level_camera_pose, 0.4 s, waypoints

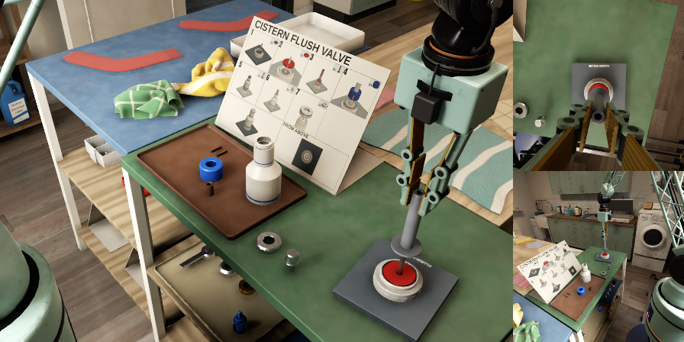R 266 562 659, -1 100 1, 69 1 -73, 21. Camera 793, 0 61 79, 100 0 0
R567640415499600501569501427021

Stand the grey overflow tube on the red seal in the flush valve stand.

R566650415499600501569501427000
